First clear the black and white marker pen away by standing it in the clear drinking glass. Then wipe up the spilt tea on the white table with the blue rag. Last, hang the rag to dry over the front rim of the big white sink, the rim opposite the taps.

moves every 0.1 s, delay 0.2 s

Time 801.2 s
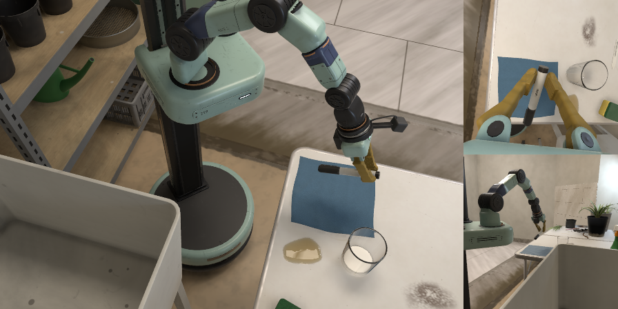C555 R581693367545586476461494408015e522611401

R502468469490509481500
R501475463490509481500
R500480459490510482500
R500486456489511482500
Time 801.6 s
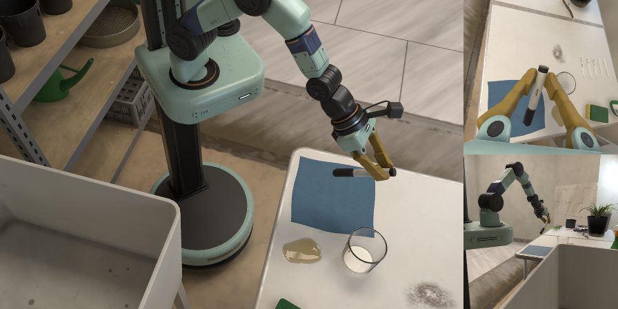C555 R582678357563566458449494414015e515604402

R500491454489511482500
R500496454488510482500
R500499456489509484500
R499501459491507487500
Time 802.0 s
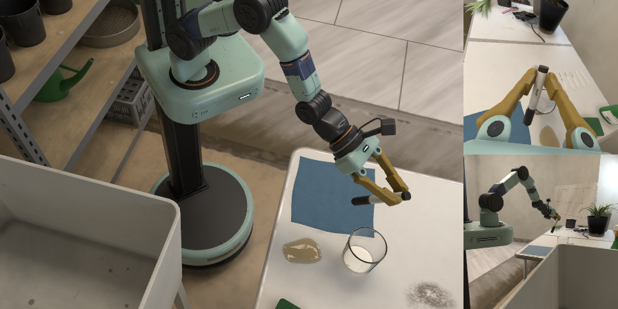C555 R583672338570541441436497423015e516608396

R499501469493504491500
R499501484
R499501496499501499500
hold
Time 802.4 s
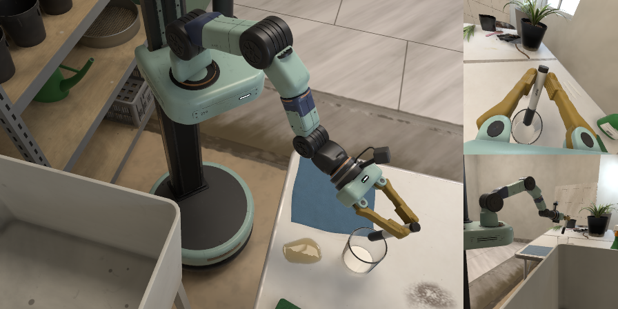C555 R583672323570521432430500428015e518620388

hold
hold
hold
R498514501
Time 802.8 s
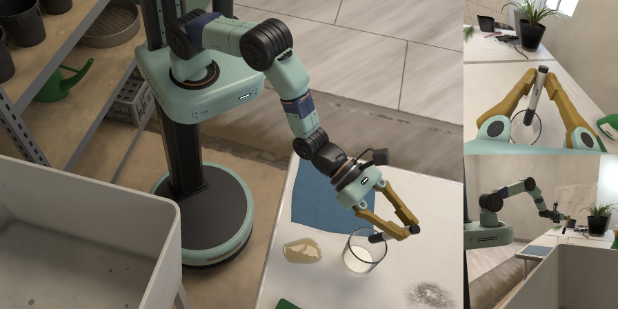C555 R583672323570521431430500429015e519621387

R497527502
R497534503
R496535504
R496534504
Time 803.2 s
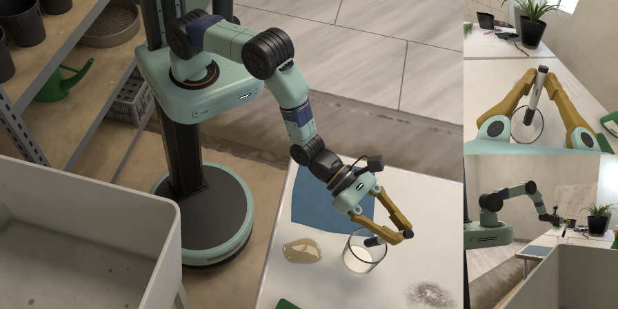C555 R582680324570520431430500429015e520625386

R496531504
R497526503
R498519502
R498510501
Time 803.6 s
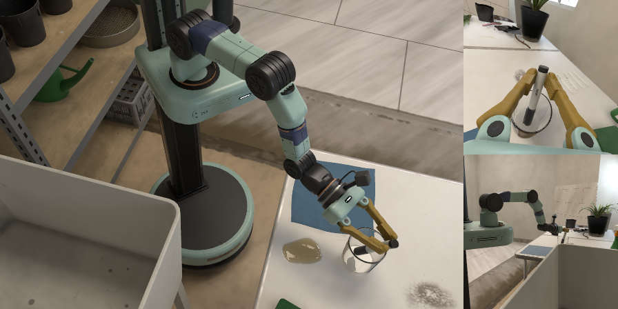C555 R581693325570520431430500429015e522636384

hold
hold
hold
hold
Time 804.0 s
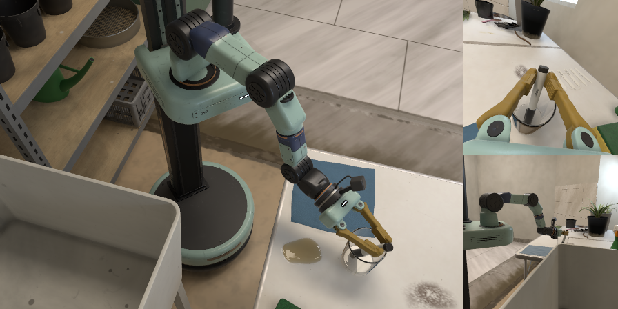C555 R580697326570521431430500429015e522641384

R500500500500500500533
hold
hold
hold
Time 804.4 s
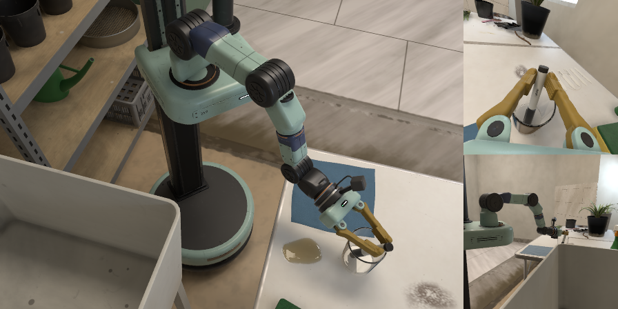C555 R580697326570521431430500429015e522640384

hold
hold
hold
hold
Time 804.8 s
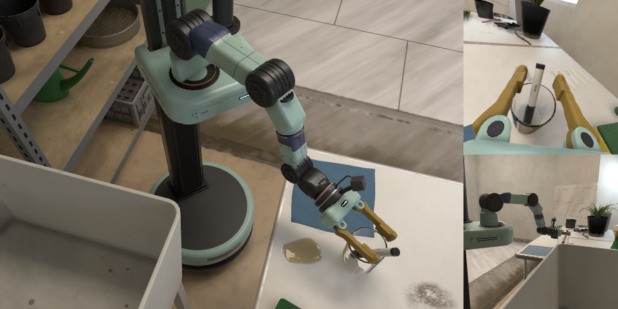C555 R580697326570521431430500429048e522640384

R494491507503500502500
R487482513506501505500
R483479517511501508500
R482481518516501511500
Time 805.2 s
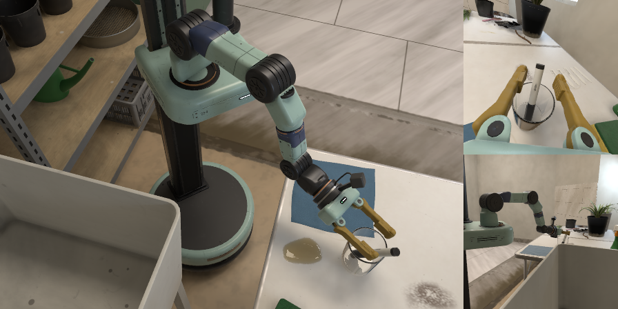C555 R578695327569524432430501429048e522638384

R480485521519501513500
R479489525519502514500
R477495528519502514500
R477500529519502514500
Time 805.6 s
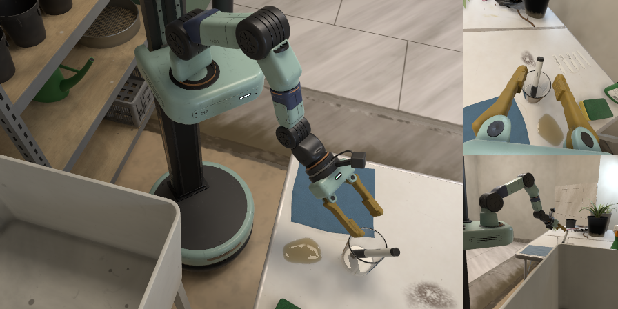C555 R570688336562550439428505431048e517616389

R477504529519502514500
R477508528519502515500
R479514526519502516500
R481518524518502516500
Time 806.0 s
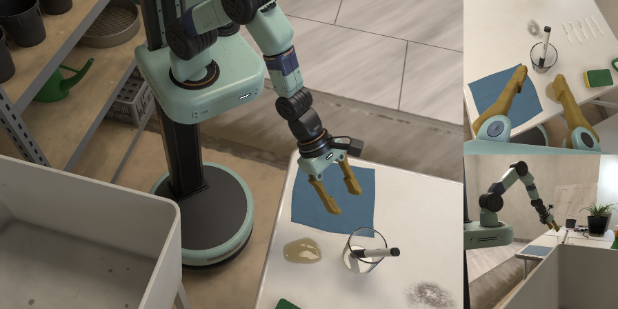C555 R561688348547575455425508435048e511604396

R484523521518503516500
R487526518518503516500
R490530513517504516500
R492532510516504516500
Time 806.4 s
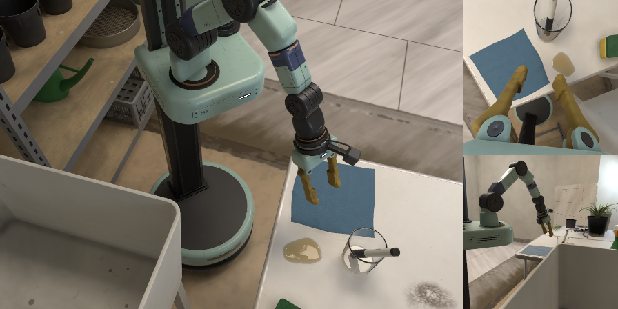C555 R553696358526593475421506440048e511604397

R494534506515503514500
R496533503512503512500
R498521502506502507500
R500507501502501502500
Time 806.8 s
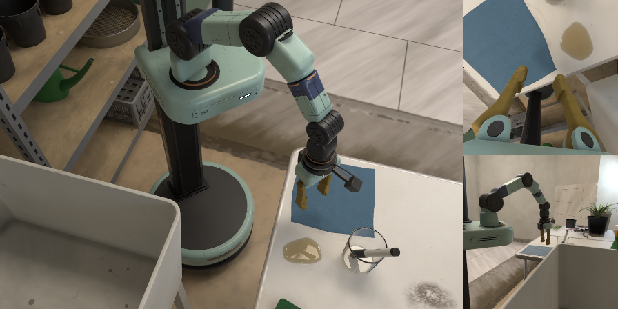C555 R550710361504600497417502445048e518616391

R500500500
hold
hold
R500510500
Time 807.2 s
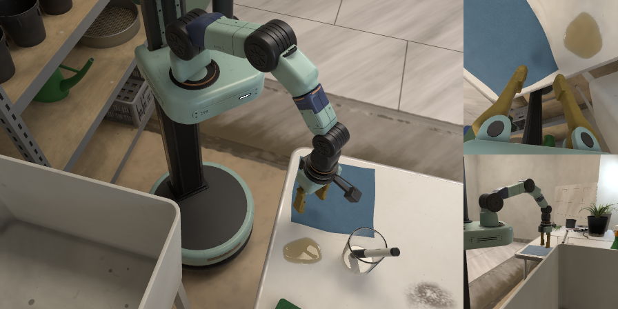C555 R550714362500600500416500446048e521623388

R500520500
R500525500
R500524500
R500521500
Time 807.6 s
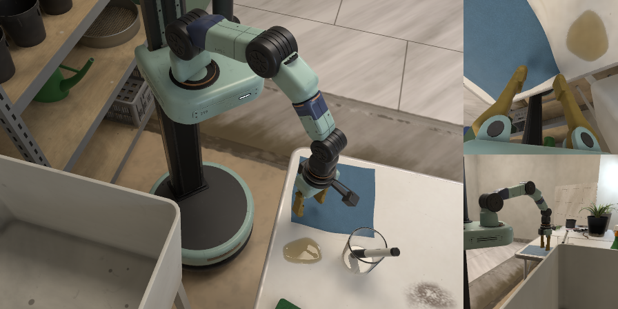C555 R550719362500600501416500446048e522625387

R500516500
R500509499
hold
hold
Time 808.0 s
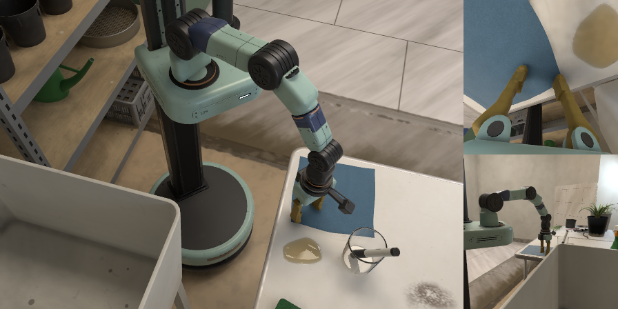C555 R550726362500600500416500446048e523632386

R500506500500500500490
R500507500500500500490
R500508499501500500490
hold
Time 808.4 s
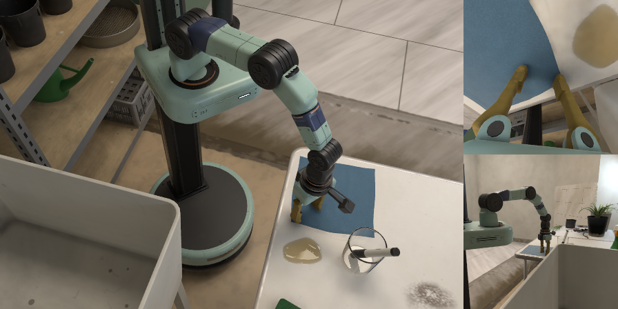C555 R550726362500600499416500446048e523632386

hold
R500508500501500500490
R501508500501500500490
R501507500500500500490
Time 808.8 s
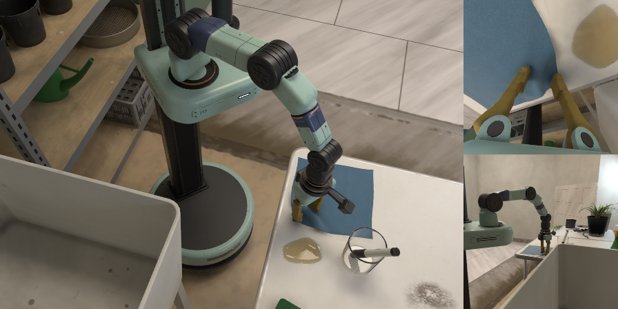C555 R550726361500600500416500446039e523632386

R500506500500500500490
R499505498501500500490
R495505489500500499490
R491505479498500497490
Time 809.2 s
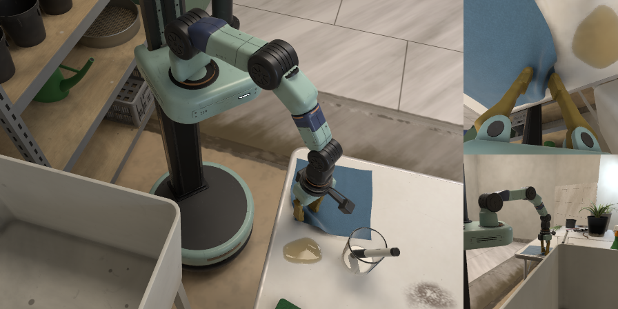C555 R550726361500600499416500446029e523632386

R488504473496500496490
R489504470495500496490
R498503470495500496491
R507503471495500497493
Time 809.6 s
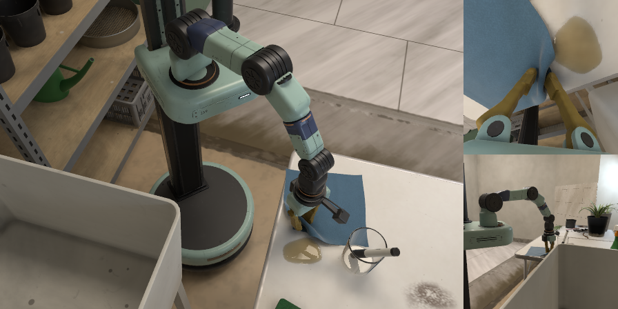C555 R546726353504600496416501446014e520632383

R514502472493500495500
R518501473490500492495
R517501473491500493500
R511501474494500496500
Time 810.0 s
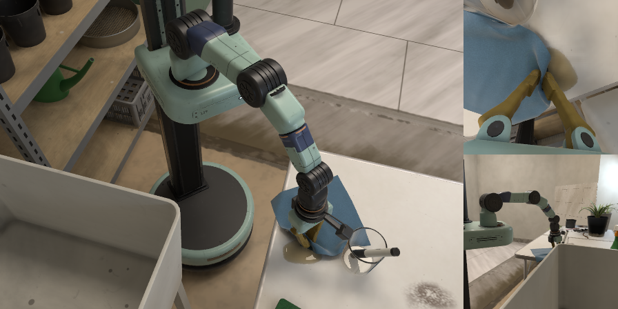C555 R549727341510599487416502446002e518637380

R495502482497500499500
R479502490
R469502495500500502500
R467502497502500504500
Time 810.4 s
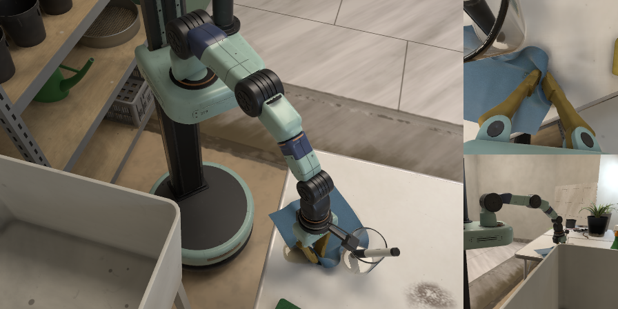C555 R551726333515597480416502446002e517642379

R468502496503500505500
R473502494
R491501487496501499500
R510501481490500495500
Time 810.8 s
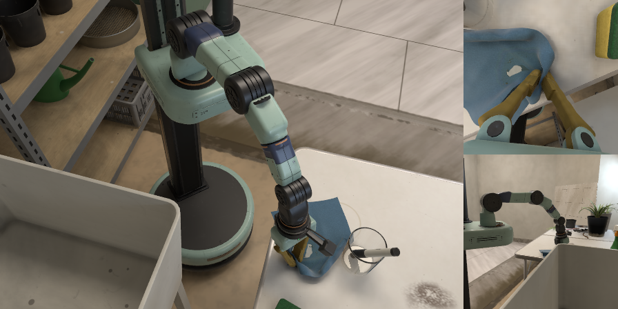C555 R538727331511598483416500446002e512637376

R522500478487500493500
R525500478486500491500
R520500479489500493500
R511501482494500496500
